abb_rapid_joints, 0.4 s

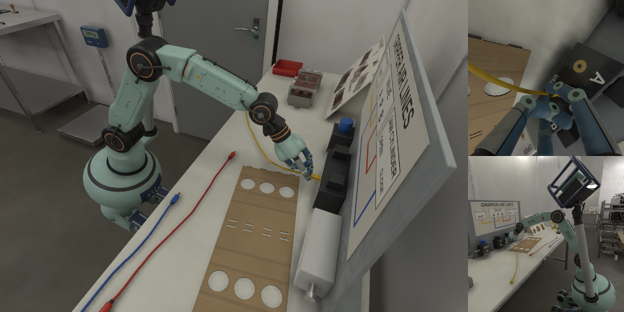R joints -5 13 85 -9 29 10, 680 38 61, 63 -1 -77, 77 1 63, 16, tips 0 28 101, 8 3 147, -11 3 147. Torso joints 36. Base. Camera 678 -542 618, -29 68 -67, 92 39 1
MoveAbsJ [-4.8,13.3,85.0,-8.6,28.9,10.0], vmax, fine, tool0;
g_MoveTo 15.9;
Set_thumb [0.0,27.9,100.9];
Set_index [7.9,3.0,146.7];
Set_middle [-11.2,2.9,146.6];
Set_torso [36.3];
Set_base [0.0,0.0,0.0];

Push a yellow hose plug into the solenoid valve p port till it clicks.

MoveAbsJ [-4.8,13.1,85.3,-8.7,28.6,10.2], vmax, fine, tool0;
g_MoveTo 1.5;
Set_thumb [0.0,27.7,101.1];
Set_index [6.5,7.3,144.3];
Set_middle [-0.6,8.0,144.8];
